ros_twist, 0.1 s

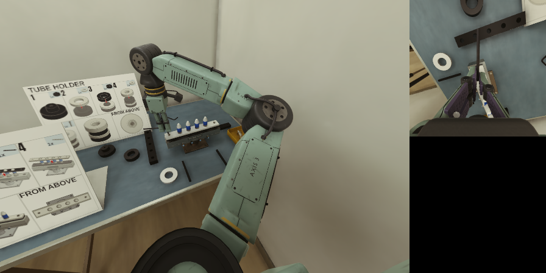R 694 12 146, 0 0 -100, 98 -19 0, 4. Base. Head -16 43. Camera 236 -23 494, 70 -20 -68, -28 -96 0

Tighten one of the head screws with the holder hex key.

twist: {linear: {x: -0.001, y: -0.004, z: -0.012}, angular: {x: 0.00, y: 0.00, z: 0.16}}
gripper: {position: 0.000}
cmd_vel: {linear: {x: 0.000, y: 0.000}, angular: {z: 0.00}}
head: {pan: 0.00, tilt: 0.00}
